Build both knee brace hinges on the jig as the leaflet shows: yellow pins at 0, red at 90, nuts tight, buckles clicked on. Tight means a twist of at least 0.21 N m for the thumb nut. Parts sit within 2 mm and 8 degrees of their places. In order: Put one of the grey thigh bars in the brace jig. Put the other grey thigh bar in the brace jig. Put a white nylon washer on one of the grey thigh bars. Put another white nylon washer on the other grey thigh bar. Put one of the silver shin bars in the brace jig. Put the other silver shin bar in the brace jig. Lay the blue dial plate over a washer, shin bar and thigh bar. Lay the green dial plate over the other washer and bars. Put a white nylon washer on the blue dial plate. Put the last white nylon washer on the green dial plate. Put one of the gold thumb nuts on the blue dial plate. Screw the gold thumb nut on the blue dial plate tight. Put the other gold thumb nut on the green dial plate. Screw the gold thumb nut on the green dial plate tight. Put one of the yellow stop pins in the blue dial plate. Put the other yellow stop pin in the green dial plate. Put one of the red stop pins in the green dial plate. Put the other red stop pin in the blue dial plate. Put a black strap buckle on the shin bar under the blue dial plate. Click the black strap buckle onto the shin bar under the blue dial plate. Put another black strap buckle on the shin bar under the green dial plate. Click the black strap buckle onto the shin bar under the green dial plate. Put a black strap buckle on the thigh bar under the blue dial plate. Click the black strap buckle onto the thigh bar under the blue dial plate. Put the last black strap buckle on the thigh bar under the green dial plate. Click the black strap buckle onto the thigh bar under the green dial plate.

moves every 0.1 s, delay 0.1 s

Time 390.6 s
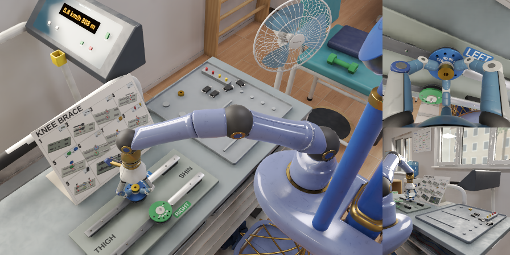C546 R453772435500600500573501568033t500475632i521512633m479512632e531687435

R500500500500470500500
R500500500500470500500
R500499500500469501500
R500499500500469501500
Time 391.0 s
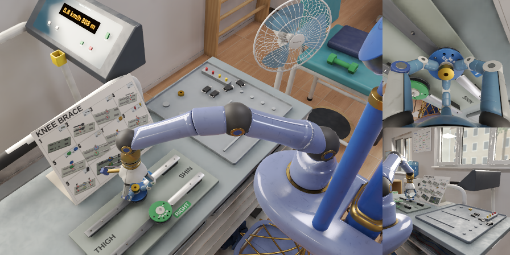C546 R454772435500600500535501594033t500475632i521512633m479512632e531687437

R500500500500470500500
R500500500500470500500
R500500501500470500500
R501499501501470500500
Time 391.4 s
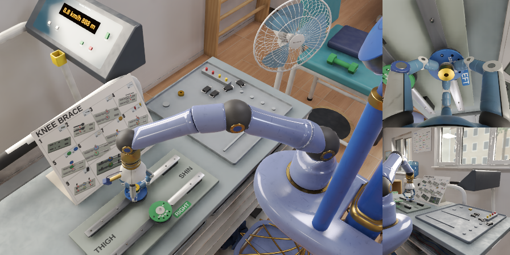C546 R454772435499600499489501599033t500475632i521512633m479512632e531686439

R501499500501470500500
R500499500500470500500
R500500501500469500500
R500500500500469500500
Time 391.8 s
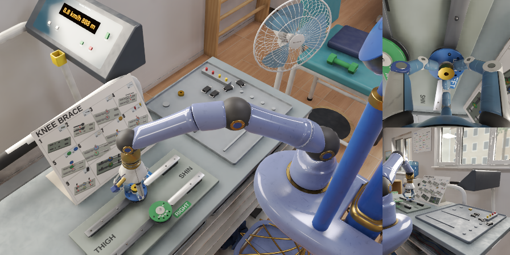C546 R454772436499600500446500584033t500475632i521512633m479512632e531686442

R500500499500470500500
R500500500500470500500
R500500501500470500500
R500499500500470500500
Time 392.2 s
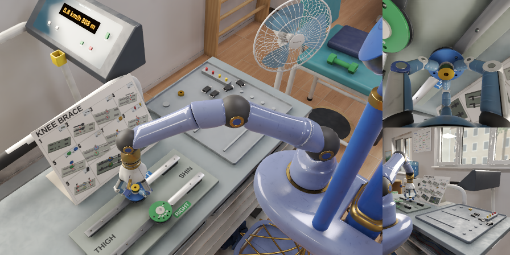C546 R453772436499600500414499551033t500475632i521512633m479512632e530686444

R500499500500470500500
R501500500501469500500
R501500500501469500500
R500500500500470500500
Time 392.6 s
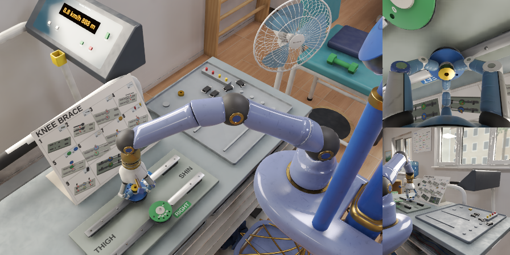C546 R453772437499600500400499506033t500475632i521512633m479512632e530686446

R500500500500475500500
R501500500500486500500
hold
R500499500
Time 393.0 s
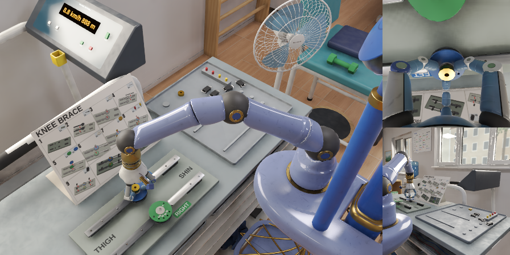C546 R453772437499600500403499477033t500475632i521512633m479512632e530686448

hold
hold
R500500500
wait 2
Rt500505500i496498500m504498500
Ri495498500
Rt500505500i495498500m504498500
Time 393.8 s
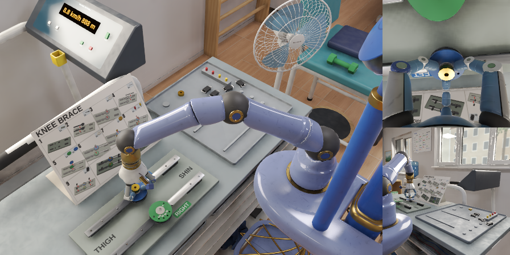C546 R452772437499600500403499477032t500476632i521512633m479512632e530686448

Rt500499500i499500500m500499500
Rt500500499i497498498m503498498
Rt500502498i494497496m506497497
Rt500504498i493496496m507496496
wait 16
R500499500500505500500
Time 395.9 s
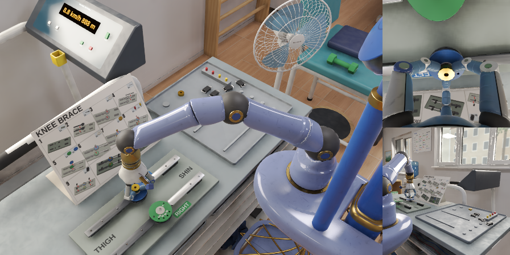C546 R452772436499600500403499477025t500479632i518510632m482510632e530686448

R500499500500517500500
R500499500500527500500
R500499500500531500500
R501499500500532500500
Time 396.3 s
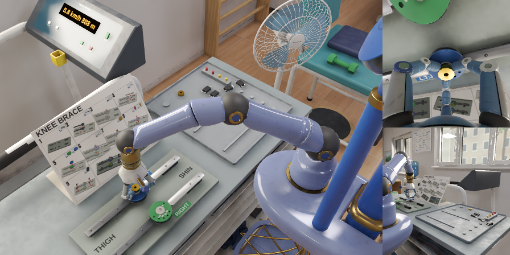C546 R453772437499600500400499500025t500479632i518510632m482510632e530686447

R500499500499532500500
R500500501499531500500
R500500500500531500500
R500499500500531500500
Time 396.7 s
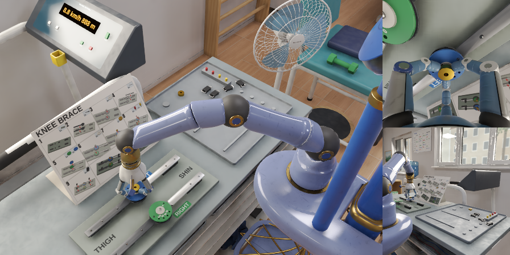C546 R453772436500600499412500547025t500479632i518509632m483510632e530686445

R500499500500531500500
R501499500500531500500
R501499500500531500500
R500500500500526500500
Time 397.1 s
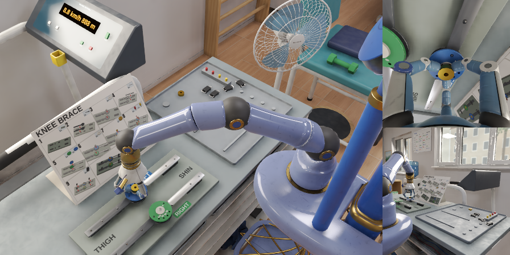C546 R454772436500600500442500582025t500479632i518509632m483510632e530686442

R500500500500514500500
hold
hold
Rt500503498i495498497m504497498
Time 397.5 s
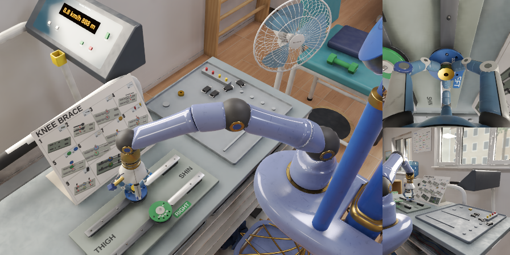C546 R454772436500600500464500593025t500479632i518509632m483510632e531686441

Rt500501499i498499499m502499499
Rt500499500i501500500m500501500
Rt500499500i501501500m499501500
Rt500498500i501501500m499501500
Rt500498500i502501500m498501500
Rt500498500
Rt500499500
Ri501501500m499500500
Rm499500500
hold
Rt500499501i500501500
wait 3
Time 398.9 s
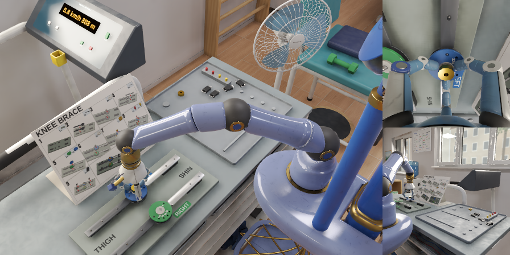C546 R454772436500600500464500593033t500475633i521512633m479512632e531686441

hold
hold
R501497501t500501500
R501495501
R500496500
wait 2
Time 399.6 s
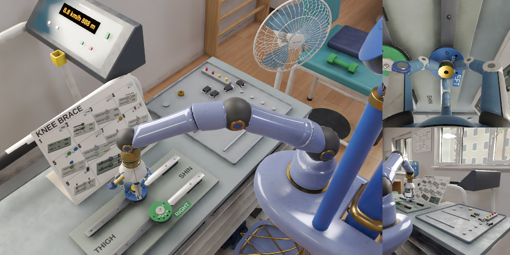C546 R454771436500600500464500593033t500476633i521512633m479512632e531686441

hold
Rt500503500i497498500m502499500
Rt500505500i495497500m504498500
hold
Rt500499500i498499500m504498500
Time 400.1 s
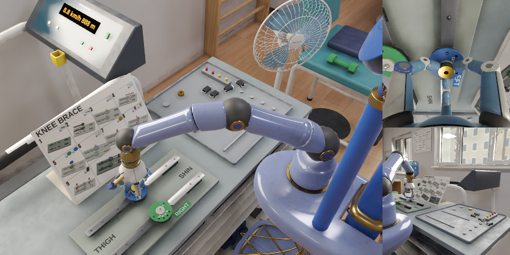C546 R454771436500600500464500593027t500479633i519511633m481511633e531686441

Rt500500499i498499498m501499499
Rt500502498i495497497m504498498
Rt500505497i492496495m506496496
hold
Ri493496496
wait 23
R501499500500504500500
R501499500500510500500
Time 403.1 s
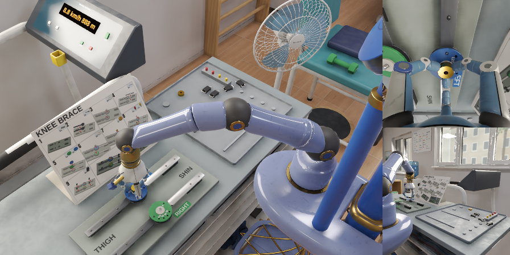C546 R454771436500600500464500593025t500479632i518510632m483510632e531686441

R500499500500514500500
R500500500500515500500
R500499500500515500500
R501499500500515500500
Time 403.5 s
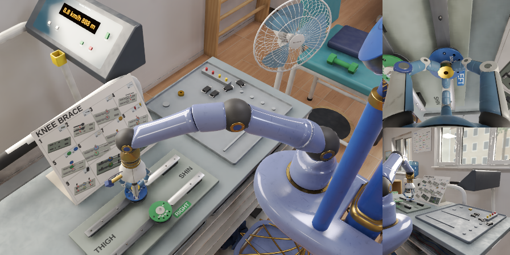C546 R454771436500600500482500598025t500479632i518510632m483510632e531686440

R501500500500515500500
R500499500500516500500t500503498i494497497m504498497
R500499500500516500500
R500499500500515500500
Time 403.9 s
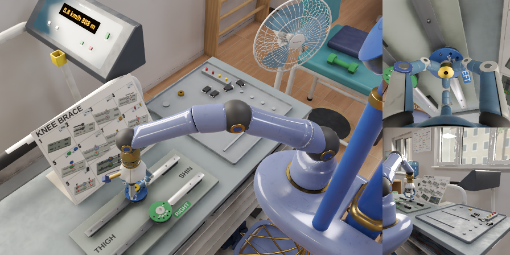C546 R454771435500600500505500600025t500479632i518510632m483510632e531686439

R501499500500515500500
R501499500500515500500
R500499500500515500500
R500499500500515500500
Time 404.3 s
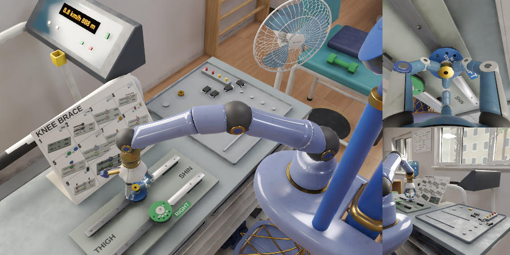C546 R454771435500600500528500596025t500479632i518510633m482510632e531686438

R500499500500515500500
R501499500500515500500t500504498m505497497
R501499500500515500500i493497496
R500499500500515500500
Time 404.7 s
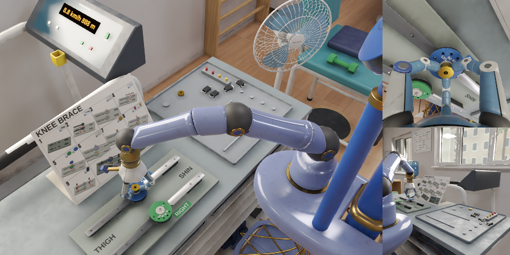C546 R454771435500600500549500587025t500479632i518510633m482510632e531686437

R500499500500512500500
hold
hold
hold
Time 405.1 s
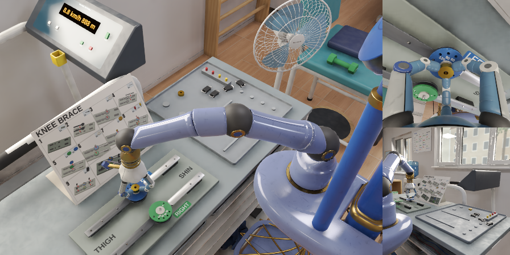C546 R453771435500600500563500578025t500479632i517510632m482510632e531686436

R501500500500506500500
R501500500500515500500
R500499500500521500500
R500499500500523500500
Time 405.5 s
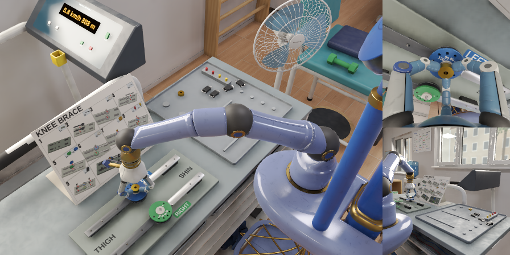C546 R453771435500600500571501571025t500479632i517510632m482510632e531686435

R500499500500523500500
R501499500500522500500
R501499500500517500500
R500499500500508500500
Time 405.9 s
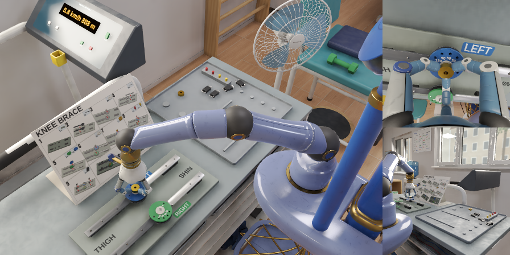C546 R453771434500600500590501543025t500479632i517510632m482510632e531687433

R500499500500502500500
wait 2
Rt500502499i497498498m503498499
Rt500499500i499500500m501500500
Ri501500500m499500500
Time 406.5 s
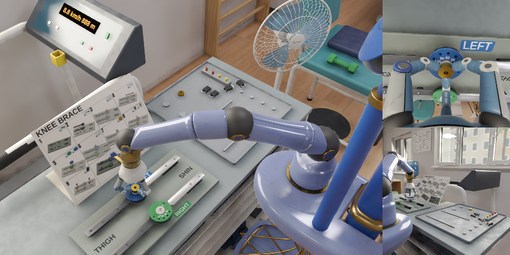C546 R453771434500600500593501536026t500478632i518510633m482510632e531687433

R500500500t500498500i501501500m499501500
Rt500498500i502501500m498501500
Rt500497500i502502500m497502500
Ri503502500
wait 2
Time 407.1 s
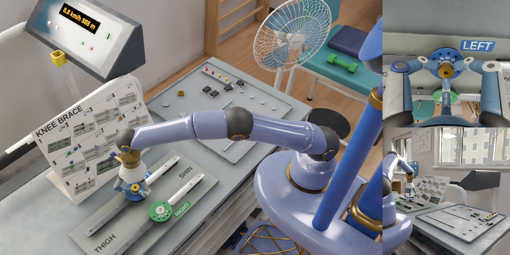C546 R453771434500600500593501536034t500474632i521512633m478512633e531687433

hold
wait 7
R500500500500493500500
R500500500500481500500
R500499501500473500500
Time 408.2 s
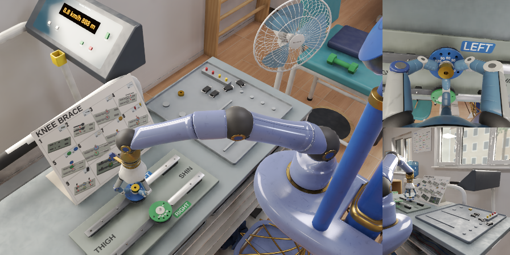C546 R453771434500600500590500544035t500474632i522513633m478513633e531687433

R500499501500470500500
R501500500500469500500
R500500500500469500500
R500499500500470500500
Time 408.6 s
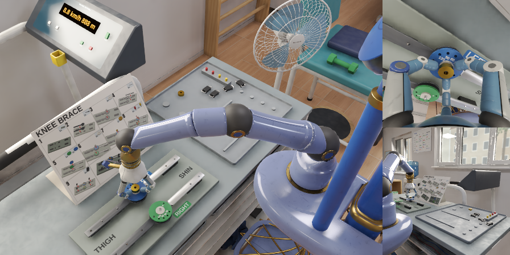C546 R454771435500600500561500579035t500474632i522513633m478513633e531687436

R500500500500470500500
R500500500500470501500
R500499500500470501500
R500499500500470500500
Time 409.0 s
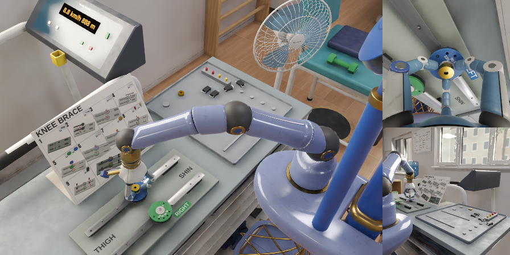C546 R454771435499600500520500598035t500474632i522513633m478513633e531686438

R501500500500469500500
R500500500500469500500
R500499500500470500500
R500500500500470500500
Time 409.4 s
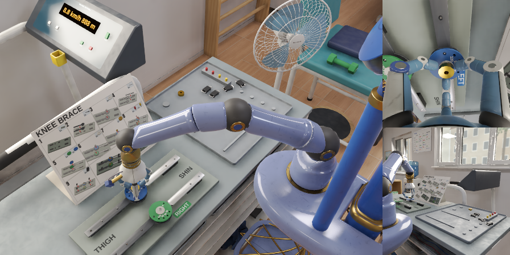C546 R454771436499600500473500596035t500474632i522513633m478513633e531686440

R500500500500470500500
R500500500500469500500
R500500500500470500500
R500499501500470500500
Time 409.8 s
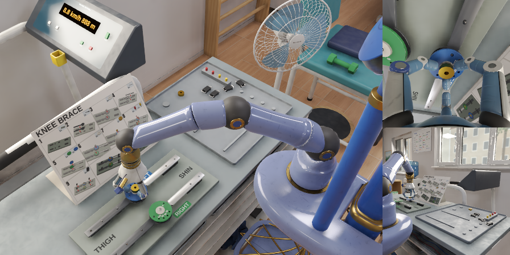C546 R453771436499600500433500574035t500474632i522513633m478513633e531686443

R500499500500470500500
R500500500500470500500
R500500501500470500500
R500499500500469500500
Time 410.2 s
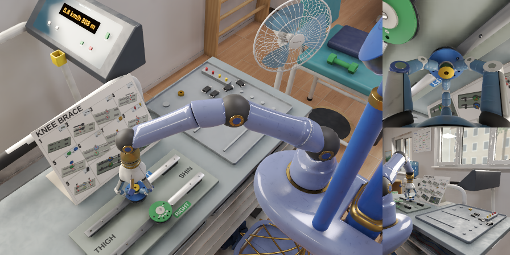C546 R453771436500600499407500537035t500474632i522513633m478513633e530686445

R500499500500469500500
R500500500500470500500
R500500500500470500500
R501500500500470500500
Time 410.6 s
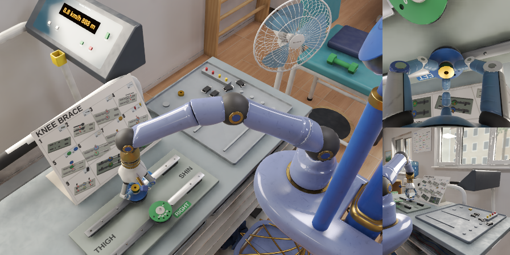C546 R452771436500600499400500490035t500474632i522513633m478513633e530686447

R501500500500477500500
R500500500500489500500
hold
R500500500500500500500
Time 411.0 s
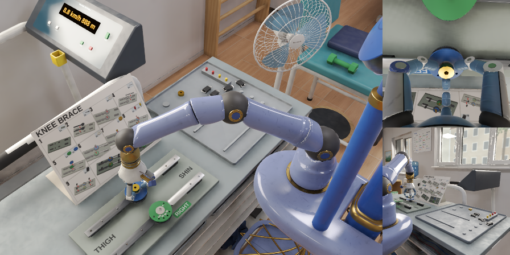C546 R452771436500600499407500464035t500474632i522513633m478513633e530687449

hold
hold
hold
R501499500
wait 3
Rt500506500i495497500m504498500
hold
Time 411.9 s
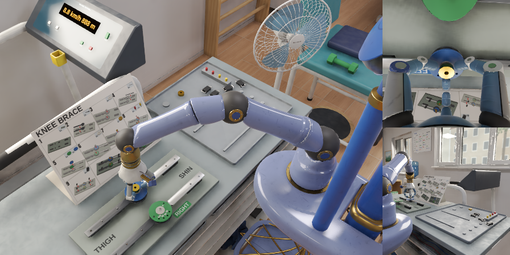C546 R452771436500600499407500464035t500475632i522513633m478513633e530686449

Rt500505500m504498500
Rt500501500i499500500m504497500
Rt500500499i497498498m502498498
Rt500502498i494497496m505497496
R500500500i495497497m504498497
Rt500502499
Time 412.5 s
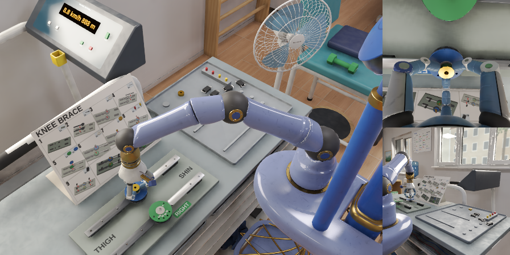C546 R452771436500600499407500464026t500479632i518510633m482510632e530686449

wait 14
Ri495497497
Rm504498498
hold
Rm505497497
Ri494497497
Rt500503498
hold
R500499500500509500500
R500499500500525500500
R500499500500536500500
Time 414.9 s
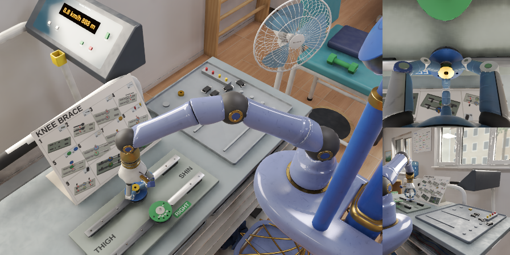C546 R452771436500600500403500474025t500479632i518510632m482510632e530687449

R500499501500539500500m506497497
R500499501500539500500
R500499500500539500500
R500499500500539500500
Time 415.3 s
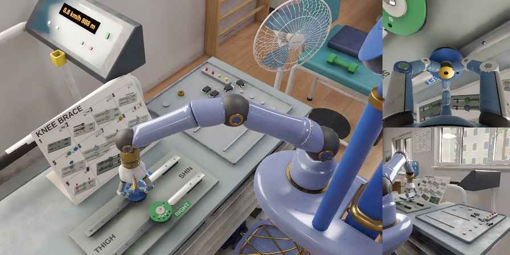C546 R453771437500600500405500532025t500479632i518509632m482510632e530686446

R500499500500539500500
R500500501500540500500
R501500500500540500500
R501499500500539500500
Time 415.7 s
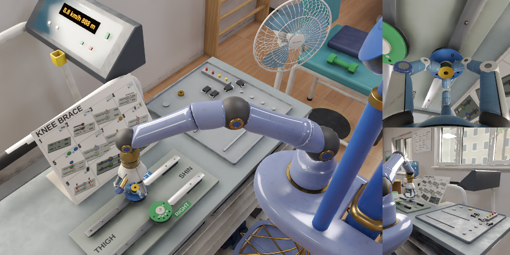C546 R453771436500600499440500580025t500479632i518509632m482510632e530686443

R500499500500539500500
R500499500500539500500
R500499500500539500500
R500500500500539500500
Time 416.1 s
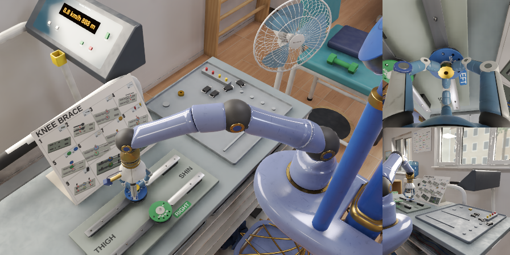C546 R454771435500600500495500600025t500479632i518509632m482510632e531686440

R500500501500540500500
R501499500500539500500
R501499500500539500500
R501500500500539500500i493498496m505496497
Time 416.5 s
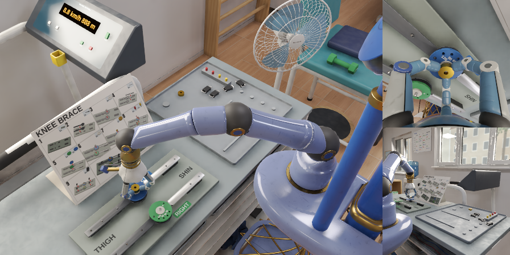C546 R453771435500600499552501585025t500479632i518509632m482510632e531686437

R500500501500539500500
R500499501500539500500
R501499500500530500500
R501499500500515500500
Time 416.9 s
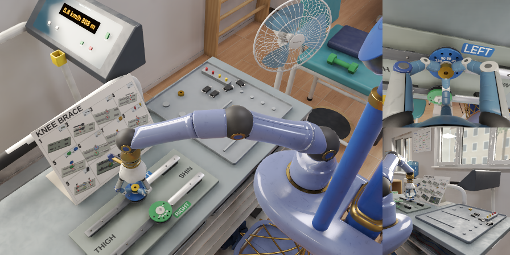C546 R453771435499600499591501542025t500479632i517510632m482510632e531687434

Rt500502499i495498497m504498497
Ri496498498m503498498
hold
R500500500500500500500t500501500i498499499m502499499
Rt500501500i499500500m501500500
Rt500499500i501500500m499500500
Rt500498500i501501500m499501500
Rt500497500i502501500m498501500
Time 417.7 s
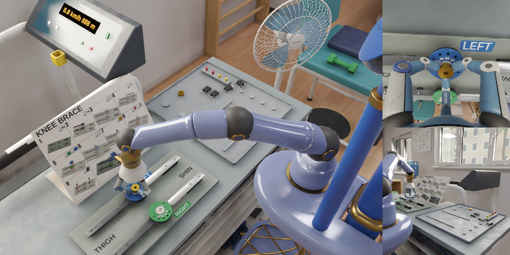C546 R453771435499600500593501536028t500477632i519510633m480510632e531687433

Rt500497500i503502500m498501500
Rm498501500
Rm498501500
Ri501501500m499501500
Ri501501500m499501500
hold
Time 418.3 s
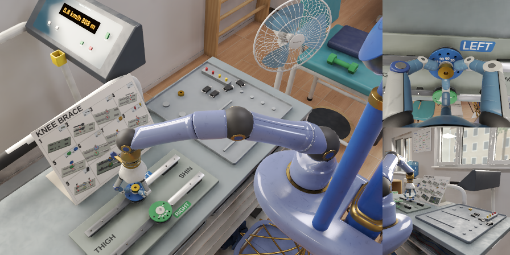C546 R453772435499600500593501536035t500474632i522513633m478512633e531687433

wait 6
R500499500500493500500
R500499500500481500500
R501500500500472500500
R500500500500470500500
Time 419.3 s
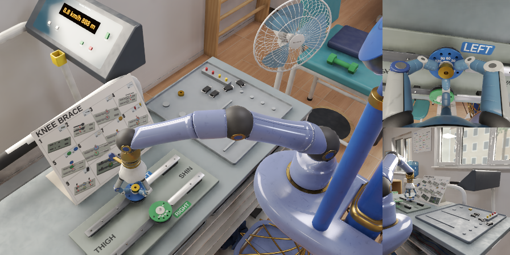C546 R453771435499600499588501548035t500474632i522513633m477512633e531687434

R500500500500470500500
R500500500500469500500
R500499500500470501500
R500499500500470501500
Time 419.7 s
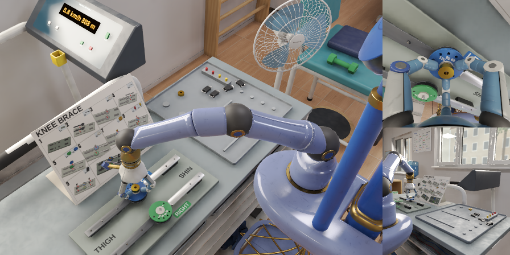C546 R454772435500600500557501582035t500474632i522513633m477512633e531686436

R500499500500470500500
R500500500500470500500
R500500500500470500500
R500499500500470500500
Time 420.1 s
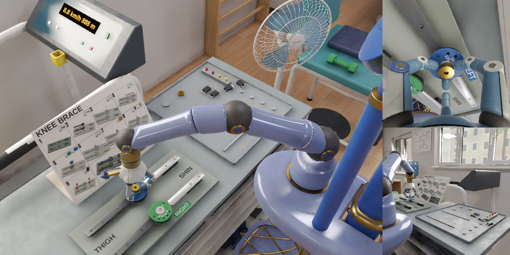C546 R454772435499600499514501599035t500474632i522513633m477512633e531686439

R500500500500470500500
R500500500500470500500
R500499500500469500500
R500499500500469500500
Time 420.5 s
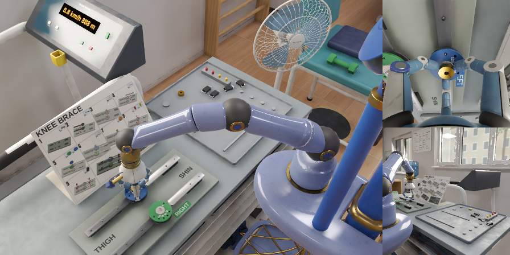C546 R454772436500600499469501595035t500474632i522513633m477512633e531686441

R500500500500470500500
R500500500500470500500
R500500501500470500500
R500500501500470500500
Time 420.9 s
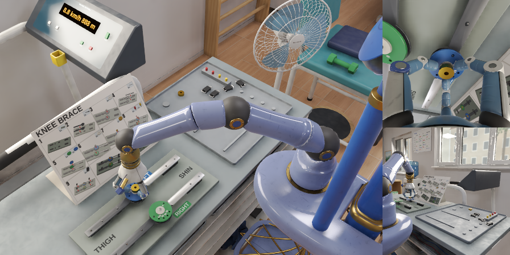C546 R453771436500600499429500570035t500474632i522513633m477512633e530686443

R500499500500470500500
R501499500500469500500
R501500500500469500500
R500500500500470500500
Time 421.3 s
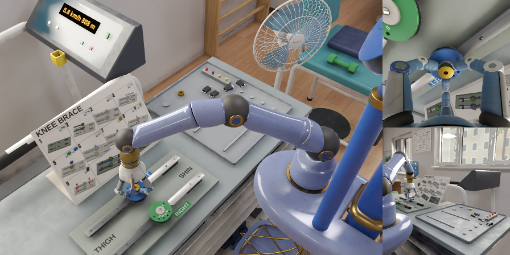C546 R453771437500600500405500531035t500474632i522513633m477512633e530686446

R500500500500470500500
R501500500500470500500
R501500500500470500500
R500499500500477500500
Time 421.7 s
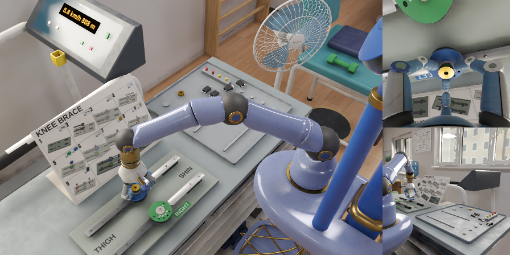C546 R453772436500600500401500485035t500474632i522513633m477512633e530686448

R500500500500488500500
R500500500
hold
hold
